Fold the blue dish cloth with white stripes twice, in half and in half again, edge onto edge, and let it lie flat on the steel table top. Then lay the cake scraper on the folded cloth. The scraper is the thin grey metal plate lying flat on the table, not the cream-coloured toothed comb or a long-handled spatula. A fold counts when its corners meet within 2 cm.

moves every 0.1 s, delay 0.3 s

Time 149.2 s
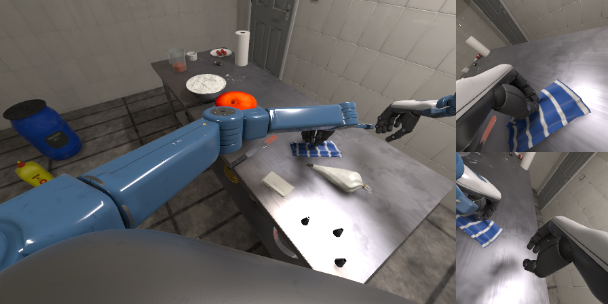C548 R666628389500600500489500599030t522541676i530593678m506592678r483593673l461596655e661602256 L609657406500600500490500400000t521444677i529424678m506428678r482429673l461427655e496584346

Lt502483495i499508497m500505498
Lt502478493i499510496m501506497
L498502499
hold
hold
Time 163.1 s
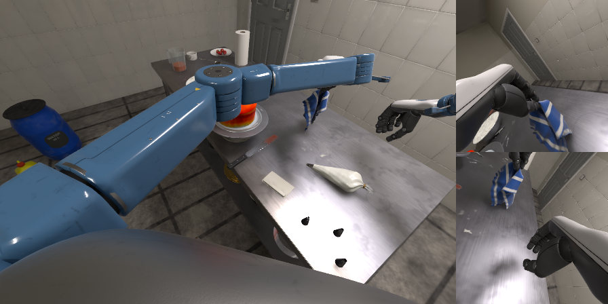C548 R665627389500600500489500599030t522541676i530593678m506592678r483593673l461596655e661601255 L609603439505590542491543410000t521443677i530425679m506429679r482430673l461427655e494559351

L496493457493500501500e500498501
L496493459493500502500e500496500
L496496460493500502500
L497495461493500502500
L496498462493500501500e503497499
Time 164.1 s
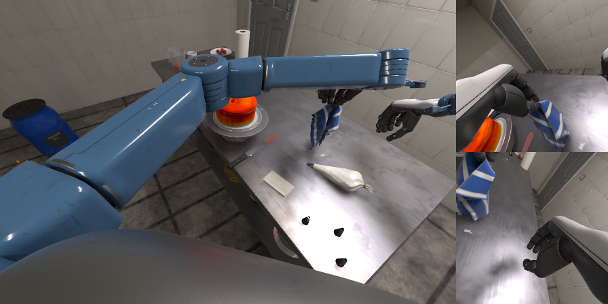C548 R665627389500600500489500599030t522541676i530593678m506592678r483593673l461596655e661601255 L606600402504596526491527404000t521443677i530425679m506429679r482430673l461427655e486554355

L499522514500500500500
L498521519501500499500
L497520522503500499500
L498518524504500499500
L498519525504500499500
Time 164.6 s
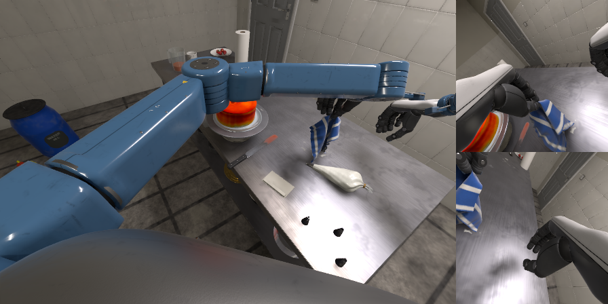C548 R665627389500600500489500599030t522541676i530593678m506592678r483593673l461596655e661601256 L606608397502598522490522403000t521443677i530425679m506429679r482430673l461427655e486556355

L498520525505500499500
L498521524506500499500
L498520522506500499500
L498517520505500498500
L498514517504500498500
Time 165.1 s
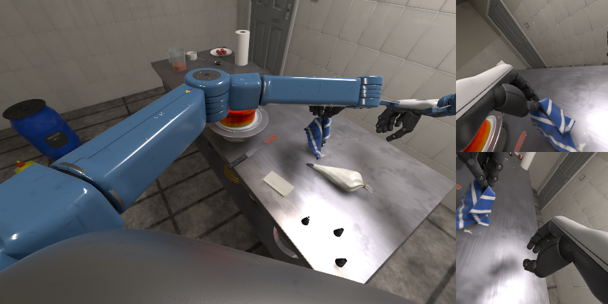C548 R665627389500600500489500599030t522541676i530593678m506592678r483593673l461596655e661601255 L605619411502596527490527404000t521443677i530425679m506429679r482430673l461427655e486563355

L498508509503500499500
hold
hold
hold
hold
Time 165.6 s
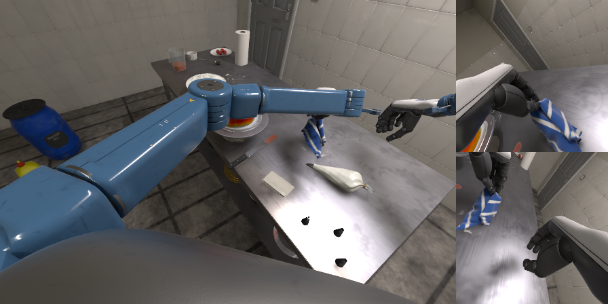C548 R665627389500600500489500599030t522541676i530593678m506592678r483593673l461596655e661601255 L605628420503594533491533406000t521443677i530425679m506429679r482430673l461427655e487568353

hold
hold
hold
hold
hold
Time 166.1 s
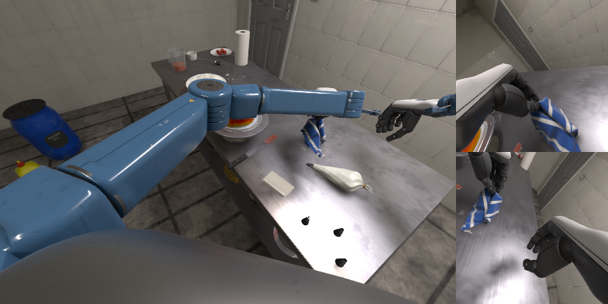C548 R665627389500600500489500599030t522541676i530593678m506592678r483593673l461596655e661601255 L605628420503594534491534407000t521443677i530425679m506429679r482430673l461427655e487568354

hold
hold
hold
hold
hold
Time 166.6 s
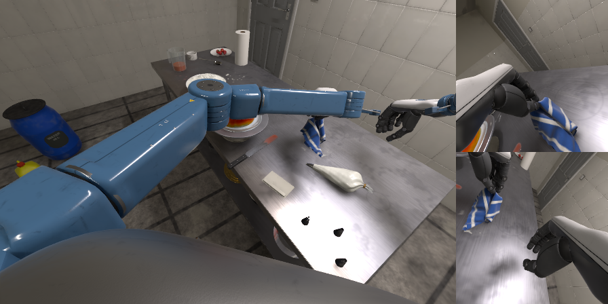C548 R665627389500600500489500599030t522541676i530593678m506592678r483593673l461596655e661601255 L605628420503594534491534407000t521443677i530425679m506429679r482430673l461427655e487568354

hold
hold
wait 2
L499506505
L500512510501500500500
L500516513
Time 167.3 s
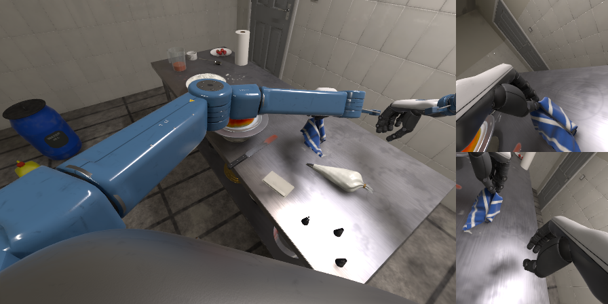C548 R665627389500600500489500599030t522541676i530593678m506592678r483593673l461596655e661601255 L605628420503594534491534407000t521443677i530425679m506429679r482430673l461427655e487568354

L500516512502500499500
L499517512
L499516512502500499500
L499516512503500499500e512520489
L500517510e513520488
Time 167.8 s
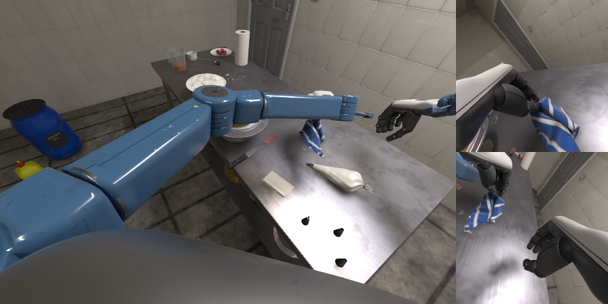C548 R665627389500600500489500599030t522541676i530593678m506592678r483593673l461596655e661601255 L606635426503594535491535407000t521443677i530425679m506429679r482430673l461427655e489572352

L500517508503500499500e514516489
L499515508503500499500e512513490
L499514507503500499500
L499513506
L499508502
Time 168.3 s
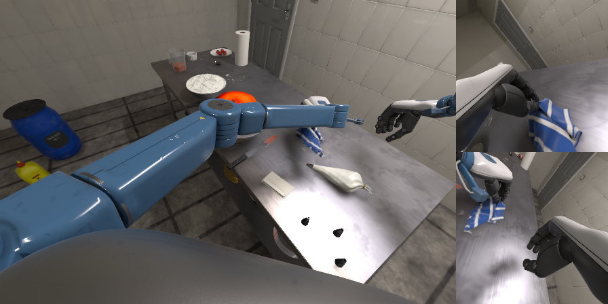C548 R665628389500600500489500599030t522541676i530593678m506592678r483593673l461596655e661601255 L607645433504592538491538408000t521443677i530425679m506429679r482430673l461427655e493580348

hold
hold
L498499499501500500500
hold
hold
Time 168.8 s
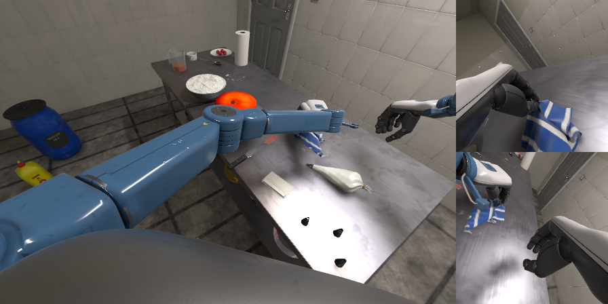C548 R665628389500600500489500599030t522541676i530593678m506592678r483593673l461596655e661601255 L607650435504592540491540409000t521443677i530425679m506429679r482430673l461427655e495584346

hold
Rt500501500i500497500m500498500r500498500l500498500 L499501500499500500500
Rt500502500m500499500r500497500l500497500 L499504501498500500500t501488495i499506497m500501498r500495500l499495501
Rt501510498i500494498m500498499 L499506501498500500500t500502498i500495499m500490499r500486500l499489501
Rt500501500i500499500m500498500 L499506500498500500500t500513499i500483501m500482500r501489500l500486500
Rt500504499i500497499m500498500 L498503500t500515500i500486499m500484500r500487500l500491499
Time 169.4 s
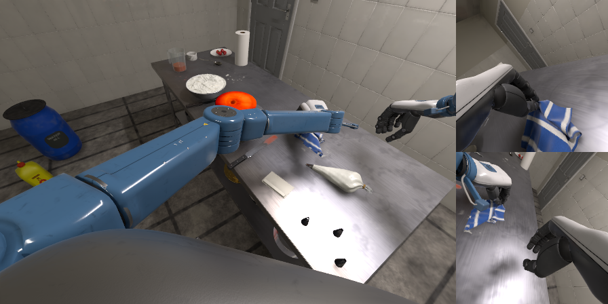C548 R665628389500600500489500599029t522542676i530592678m506592678r483592673l461595655e661601255 L607650435504592540491540409000t521443677i530425679m506429679r482430673l461427655e495584346

Rt499496501i500502500m500500501 Lt500511501i500493499m500492500l501490500
Ri500501500 Li500500499
R498498500i500502501 L499496498l500496500
R493499507 L499488498498501500500
R487501514500499500500 L498479498496501500500t500499500
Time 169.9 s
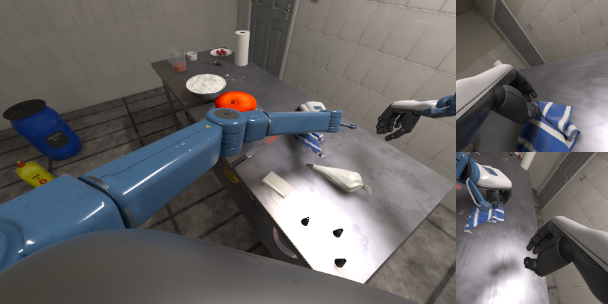C548 R665628389500600500489500599020t522547676i530587677m506589678r483590673l461593655e661601255 L607654436504593537491538408024t521456676i530410678m506411678r482412673l461411655e496585344

R482502520500498500500 L493472497495501501500
R481502523500498499500 L487472495493502501500e489484511
R480502524500498499500 L478474493491504501500e475484517
R479501524501498500500 L468479490489507502500
R479502524501498500500 L462483489487508503500
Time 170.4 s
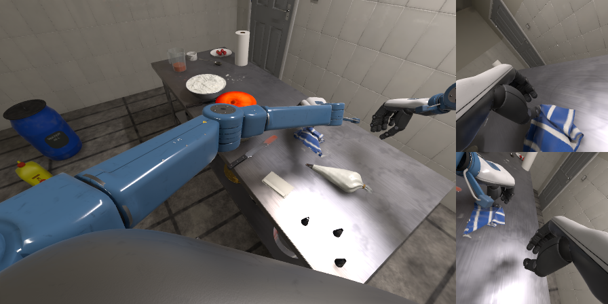C548 R661629394499600500488500599024t521544676i530589678m506590678r483590673l461593655e658602261 L606647435504594533490534406024t521456677i530411678m506411678r482410673l461407655e494582347

R480502524501498499500 L461485488487509503500
R480503524501498499500 L462486488487509503500
R481503523501498499500 L463487488487508503500e467493510
R483502520501498500500 L470489490489507502500e475494507
R487500515 L478491493492505502500e485494504
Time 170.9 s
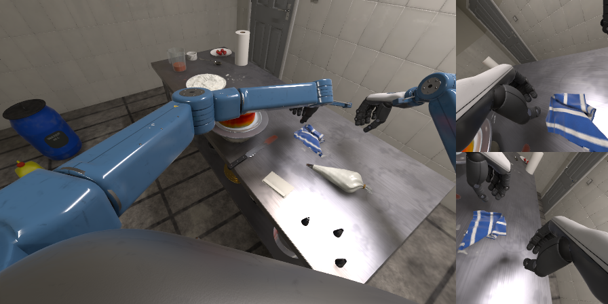C548 R652631407499600499484501599024t521544676i530589678m506590678r483590673l461593655e652602274 L592637429503599516478516404024t521456677i530411678m506411678r482410673l461407655e473576358

R492500508 L488495495495503501500e495499501
R497499502501500499500 L495498497
hold
hold
R495501500501504500500t500501500i500498500m500498500r500498500l500498500 L497497500
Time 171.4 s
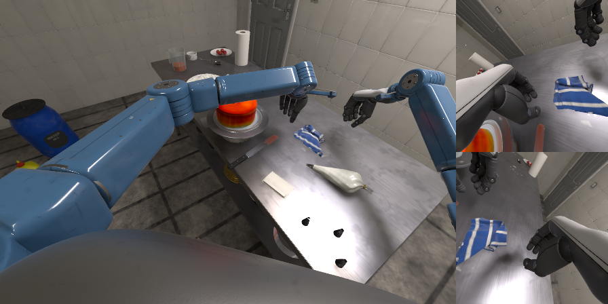C548 R645633417499600499481501598024t521544676i530589678m506590678r483590673l461593655e646602283 L579632424501600501468502405024t521456677i530411678m506411678r482410673l461407655e458573361

R491503501500509500500i500499500m500499500r500497500l500497500 L496495500
R487506501500513500500t501508498i500496499m500497499 L495494500500501501500
R485507502501516500500t500501500i500498500m500498500 L495493500
R483510502501517499500t499500500i500499500m500499500 L494492500500502500500
R483509503500518499500t500507498i500496499m500498499 L494492500
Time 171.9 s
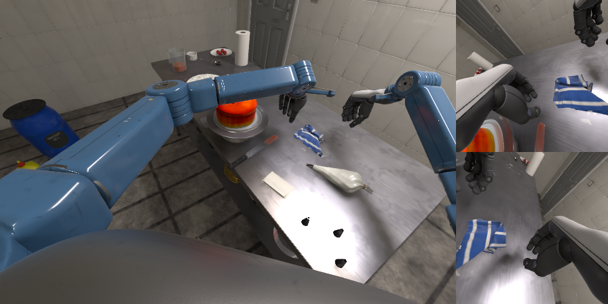C548 R643634417500600500487500599023t521544676i530588678m506588678r483588673l461591655e645603282 L578632424501600500468501405024t521456677i530411678m506411678r482410673l461407655e457573362

R482509503500518500500t500499501i501500500m500499500 L493492501500502500500
R483508503500517500500t500500501i500499500m500499500 L494492501
R483509503500517499500t500505499i500497499m500498499 L494491501499501500500
R483509503500517499500t500499500i500501500m500501500 L494491500499501500500
R483510502499518499500 L493491501500502500500
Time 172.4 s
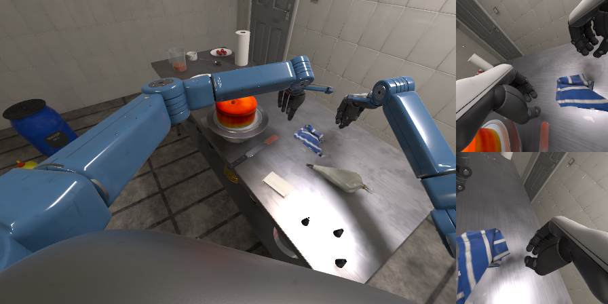C548 R636639419499600501519499598013t522551675i530584677m506586677r483587673l461590655e641609282 L576629425500600500465500406024t521456677i530411678m506411678r482410673l461407655e455571362

R483510502499517499500i500503501 L493492500500502500500
R483510503500516499500 L493492500
R484511503500515499500 L494492500500501500500
R485514502499513499500 L495493500500502500500
R486517502499511499500 L496494500
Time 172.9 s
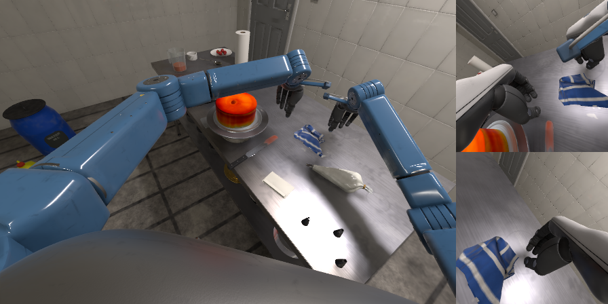C548 R628645421499600501549500587017t521548676i530586678m506586678r483587673l461590655e633615287 L573625426500600500462500407024t521456677i530411678m506411678r482410673l461407655e452570363

R489519501e487504508 L496495500
R492518501e492503504 L496496500
R497511499e496502503
R498503499500500500500 L499498499e504498500
hold
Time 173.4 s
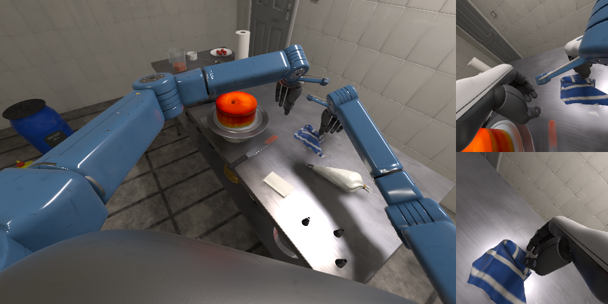C548 R621653423500600501566500575018t521547676i530586678m506586678r483587673l461590655e625619291 L571623426500600500460500408024t521456677i530411678m506411678r482410673l461407655e451569363

hold
hold
hold
R499500499
R499502499
R499503499
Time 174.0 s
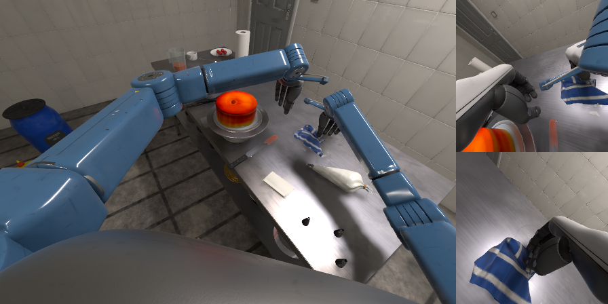C548 R620656423500600500566500575018t521547676i530586678m506586678r483587673l461590655e625619291 L571622426499600500460499408024t521456677i530411678m506411678r482410673l461407655e450567363

R499503499
hold
R499503499t500499501
hold
hold
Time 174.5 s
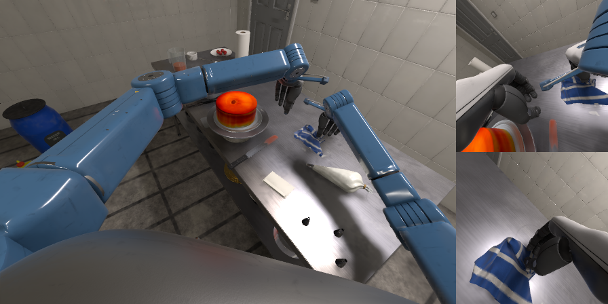C548 R620657423500600500566500575018t521547676i530586678m506586678r483587673l461590655e625620291 L571622427500600500460500408024t521456677i530411678m506411678r482410673l461407655e450567364

hold
Rt501502500i500499500m500499500r500499500l500498500
Rt500505500i500495500m500495500r500495500l500494500
hold
Rt500505500i500495500m500495500r500495500l501494500
Rt501504500i500495500m500495500r500495500l501494500
Rt501504500i500495500m500495500r500495500l500494500
Rt501504500i500494500m500495500r500495500l500495500
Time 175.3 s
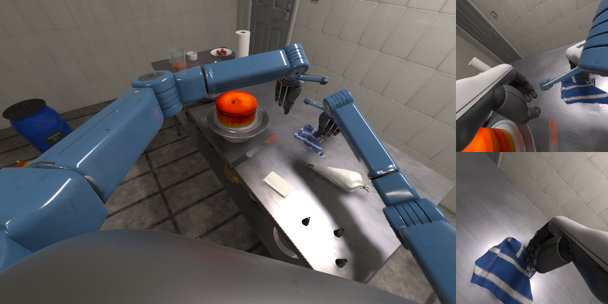C548 R620657423500600500566500575009t521552677i530581678m506582678r483582673l460584655e625619291 L571622427500600500460499408024t521456677i530411678m506411678r482410673l461407655e451567364

Rt500505500i500494500m500495500r500495500l500495500
Rt500505500i500493499m500495500r500495500l500495500
Rt500501500m500495500r500495500
Rt501505498i499494498m500499499
R500503498t501511497i499492498m500499499
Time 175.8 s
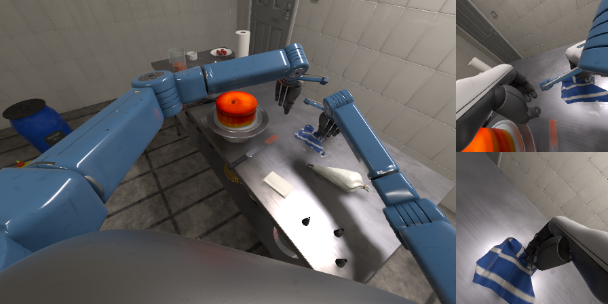C548 R620657423500600500566500575000t521557677i530575679m506574678r483574673l461575655e625619291 L571622427500600500460499408024t521456677i530411678m506411678r482410673l461407655e451567364

Rt502516495i499489496m500498498
hold
R499503499
hold
hold
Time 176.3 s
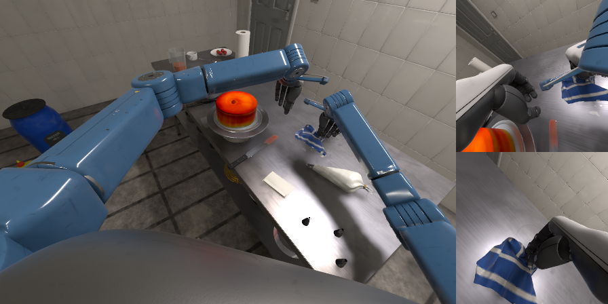C548 R621657423500600500566500575000t520559677i531574679m506571677r483570673l461573655e625620291 L571622427499600500460499408024t521456677i530411678m506411678r482410673l461407655e451567364

R501491499
R504484499500499500500
R506482500500496500500
R506486499500492500500i498491497
R506490499500490500500
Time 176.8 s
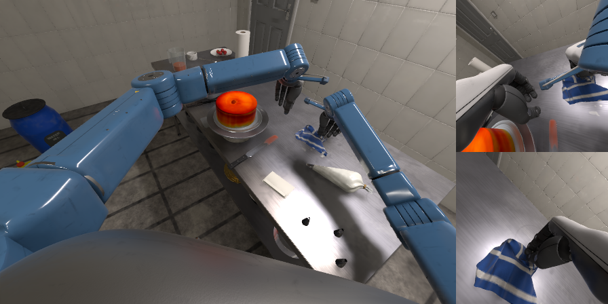C548 R621655423500600500566500575000t519561676i531572679m506571677r483570673l461572655e625619291 L571622427499600500460499408024t521456677i530411678m506411678r482410673l461407655e450567363

R506493498500490500500
R505495498500489500500t502501500i499498499m500501501r500504500l500504500
R505496498501489500500i499499499
R504497498501489500500t502501500m500501500
R505498498500489500500t502500500i500499499m500501500
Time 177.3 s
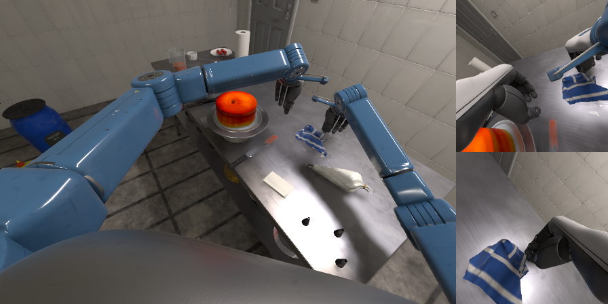C548 R625650423500600500554500584000t520561676i530573679m506572677r483570673l461573655e629616289 L571622426499600500460500408024t521456677i530411678m506411678r482410673l461407655e450567363

R504498498500488501500
R505498498500488501500
R506498497500488500500t501501499
R505498498501489500500m500499500
R504498498501489501500i500497499
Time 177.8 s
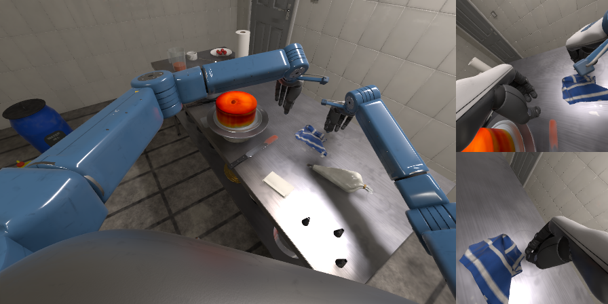C548 R627650422500600500535500594000t520561676i530575679m506573678r483574673l461576655e634615286 L571622426500600500460499408024t521456677i530411678m506411678r482410673l461407655e450567363

R505498498500488501500
R506497498500488500500
R505498498500488500500
R504499498500488501500
R504498498500488501500
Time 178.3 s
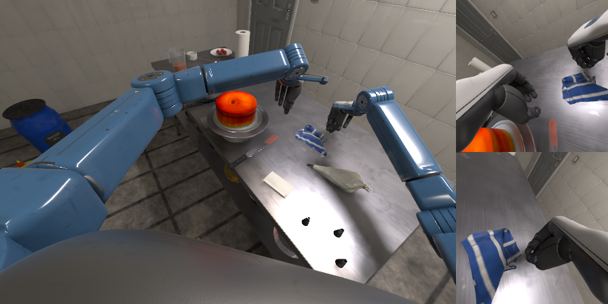C548 R630649422500600500513500599000t520560676i531574678m505572678r483574673l461576655e638613283 L571622426499600500460499408024t521456677i530411678m506411678r482410673l461407655e450567363

R505498497501489500500i500498500
R505498497501489500500
R505499497500488500500
R505498498500488500500i500499499
R504498499500488501500
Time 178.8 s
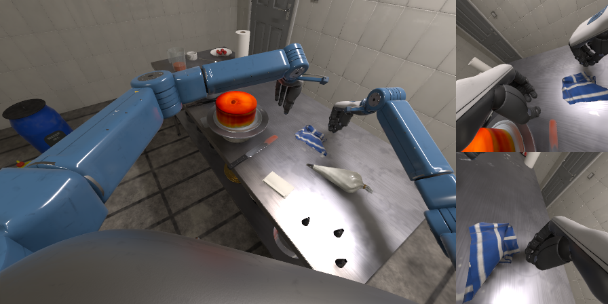C548 R633649421501600500491500600000t520560676i531574679m505572678r483574673l461576655e640610283 L571622426499600500460499408024t521456677i530411678m506411678r482410673l461407655e450567363

R504498498500489501500
R503498498500490500500
R503498498500492500500
R501497499500495500500
R500498499
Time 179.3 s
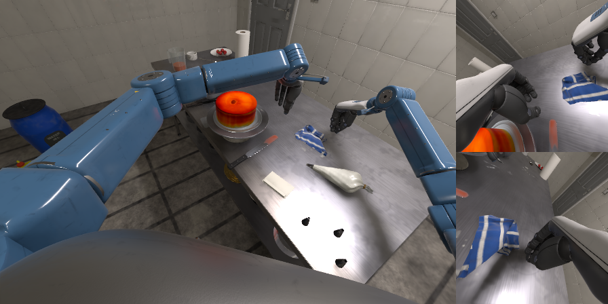C548 R636649420500600500470500595000t520560676i531574678m506572678r483574673l461576655e641608284 L570622426499600500460499408024t521456677i530411678m506411678r482410673l461407655e450567363

hold
hold
L502502498500496500500t500497500i500502500m500503500r500503500l500503500
L505506497500492500500t500496499i500501500m500501500
L508509495500490500500t501488497i500506499m500503499
L508510496500488500500t500499500i500502500m500501500
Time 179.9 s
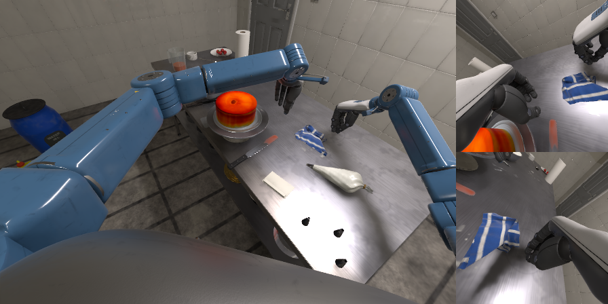C548 R637649420500600500464500593000t520560676i531574678m506572678r483574673l461576655e641606285 L570622426499600500460499408024t521456677i530411678m506411678r482410673l461407655e450567363

L509511495501487500500t500497499i500502499
L508511496501487500500t499505502i500499501
L509511496501488500500i500499501
L509510496500488501500
L509510495500487501500
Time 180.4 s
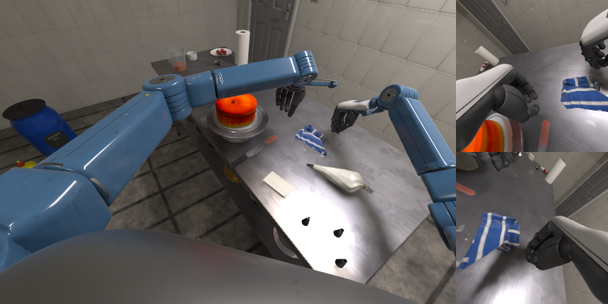C548 R637649420500600500464500593000t520560676i531574678m506572678r483574673l461576655e641606285 L575627425500600499479499402014t522449675i530415677m506413678r482413673l461410655e458570362

L509509495501487500500e529503492
L507509496501489500500e525503492
L505506497501491500500e523502493
L502503497
L500500498
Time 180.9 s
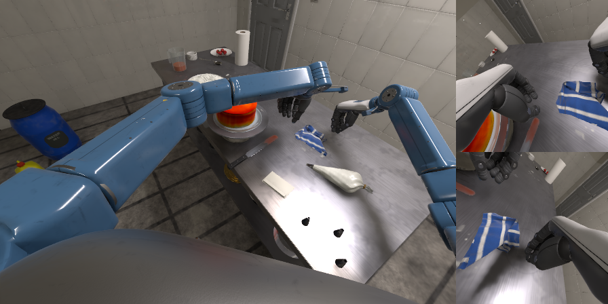C548 R637649420500600500464500593000t520560676i531574678m506572678r483574673l461576655e641606285 L580633423500600499502499400018t521453677i530414678m506413678r482413673l461410655e470572359

hold
L499499499500500500500
L500500499500499500500t500501500i500499500m500499500r500499500l500499500
R501496498t501496500i500503500m500505500r499504500l500505500 L503504498500496500500t500505500i500495500m500496500r500495500l500495500
R503494497t501487501i500512501m500509501r500511500l500508500 L507510496500492500500m500496500
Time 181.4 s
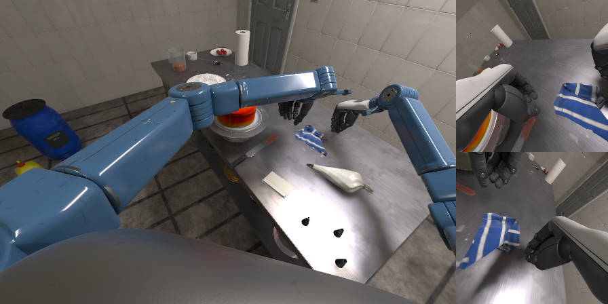C548 R637649420500600500464500593000t520560676i531574678m506572678r483574673l461576655e641606285 L581635423500600500510500401018t521453677i530414678m506413678r482413673l461410655e474572358

R504492496t501482501i499511499m500515501r500514500l500512500 L511516495500488500500m500497500
R504492495t500486501i499513500m500514500r500511500 L513519494500485501500
R504491496r500507500l500510500 L513520494501485501500
R504491496r500504500 L513520494501486501500
R504491496i500501500 L511522495501488500500
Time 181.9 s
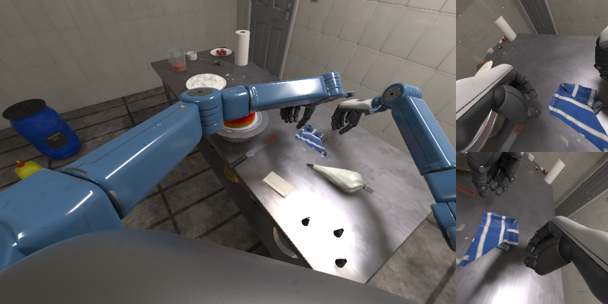C548 R639647419500600500464500593018t521545676i530585678m505585678r482587673l461587655e642606285 L585641422500600499524499403027t521458677i530409678m506409678r482408673l461405655e482575355

R504492496t501500500 L510523495501491500500
R503492497 L506522496501495500500
R502493497i500499500 L504518496
L500510498
hold
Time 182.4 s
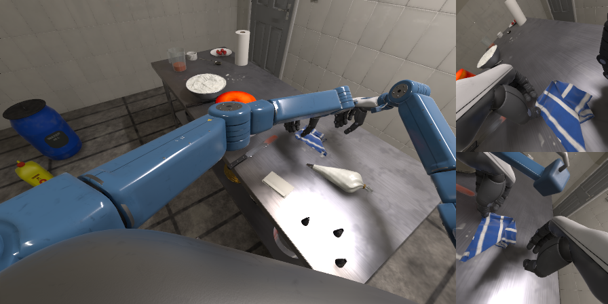C548 R641644418500600500464500593029t521541677i530592678m505591678r482592673l461595655e643604284 L592653419500600499544499410027t521458677i530409678m506409678r482408673l461405655e500579344

L498498499
hold
hold
L498500498
R499498499 L498502498
L498503498
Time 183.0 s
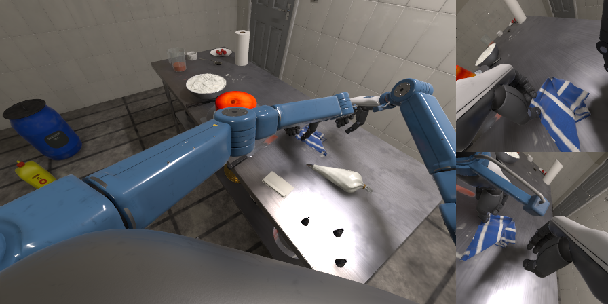C548 R642643418500600500464500593028t522541677i530591678m505591678r482592673l461595655e644604284 L593657419500600499544500410027t521458677i530409678m506409678r482408673l461405655e504581341

Lt501501500
hold
L498503499
Lt501501500
hold
Li500499500
hold
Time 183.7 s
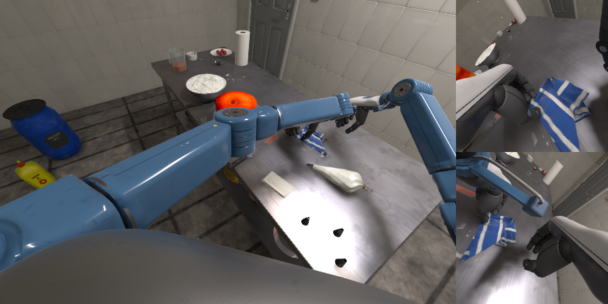C548 R642643418500600500464500593028t522541677i530591678m505591678r482592673l461595655e644604284 L593657420500600500544500410027t521458677i530410678m506409678r482408673l461405655e504581341

Lt501499500i500501500m500501500r500503500l500502500
Lt501496500i500504500m500505500r500506500l500505500
Lr500506500
Lt500496500i500504500m500505500r500506500l501505500
Lt500497500i500504500m500505500r500506500l501505500
Lt500497500i500504500m500505500r500506500l500505500
Lt500496500i500504500m500505500r500506500l500504500
Li500504500m500505500r500506500l500505500
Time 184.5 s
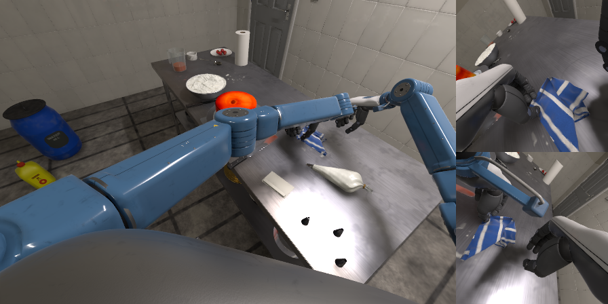C548 R642643418500600500464500593028t522541677i530591678m505591678r482592673l461595655e644604284 L593657419500600500544500410019t521454676i530414678m506414678r482415673l461411655e504581341

Lt500496500i500504500m500505500r500506499l500505500
Lt500496500i500503500m500505500r500506499l500505500
Li500503501m500505500l500505500
Lt500496501i500503501m500505500l500505500
Lt500496500i500505500m500505500r500501500l500505500
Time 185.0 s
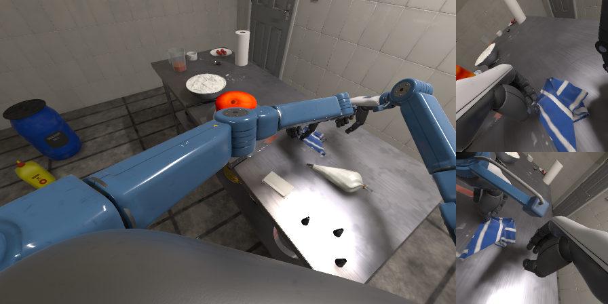C548 R642643418500600500464500593028t522541677i530591678m505591678r482592673l461595655e644604284 L593657419500600500544500410006t521449676i530421678m506422678r482426673l461419655e504581341

Lt500494500i500506500
Li500506499
L497503498t501488496i500507497m500503498
L497503498t502478492i499512495m500506496
Lt503471489i498516494m501508496
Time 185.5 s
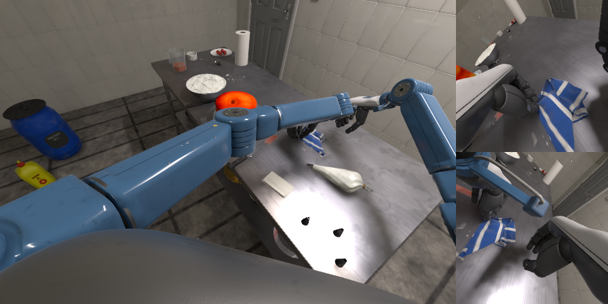C548 R642643418500600500464500593028t522541677i530591678m505591678r482592673l461595655e644604284 L593657420500600500544500410000t521446677i530426679m506429679r482430672l461427655e504581341

hold
hold
hold
hold
hold
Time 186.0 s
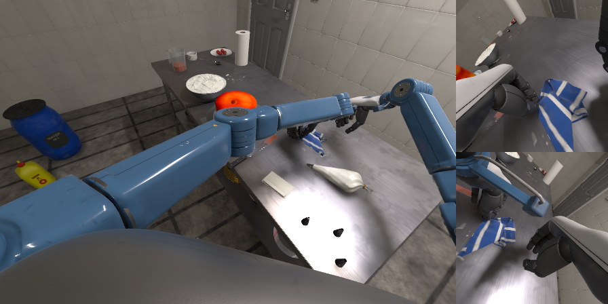C548 R642643418500600500464500593028t522541677i530591678m505591678r482592673l461595655e644604284 L593657419500600500544500410000t521444677i530426679m506430678r482430672l461427655e504581341

hold
L498496499
L497492499
L497488498
L497485498
L498484498
L499486499
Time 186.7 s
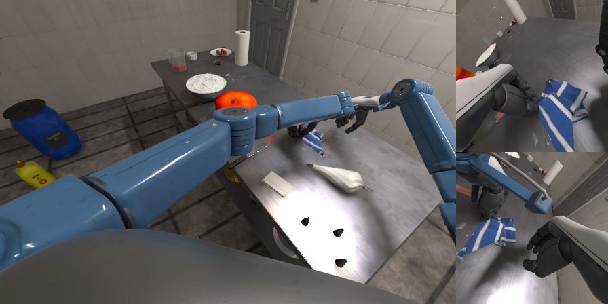C548 R642643418500600500464500593028t522541677i530591678m505591678r482592673l461595655e643604284 L593656419500600500544500410000t521443677i530426679m506430678r482430672l461427655e504581341

L499492499
hold
L498499498
hold
hold
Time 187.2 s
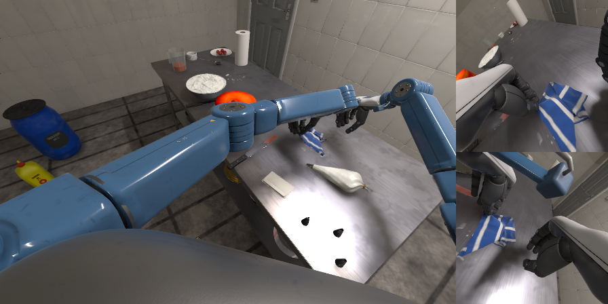C548 R642643418500600500464500593028t522541677i530591678m505591678r482592673l461595655e644604284 L593650419500600500544500410000t521443677i530426679m506430678r482430672l461427655e503578342

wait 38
R497499499500503500500 L496497500500504500500
R494499500500506500500 L494497501501508500500
R492500500500507500500 L491496503501511500500
R492500500500508500500 L492496503500513499500
R493500500500508500500 L492496504499514499500
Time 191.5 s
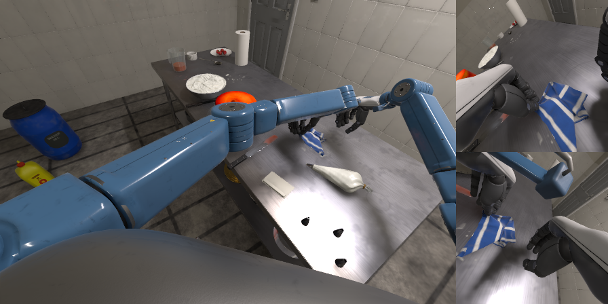C548 R642643418500600500465500594028t522541677i530591678m505591678r482592673l461595655e644604283 L593650419500600499542500409000t521443677i530426679m506430678r482430672l461427655e501579343

R493499500500508500500 L492496504499514500500
R492500500500508500500 L492496504500513500500e483497509
R492500500500508499500 L493496503500513499500e482498509
R493500500500508499500 L493496503500513499500
R493499500500507500500 L493496504500513499500
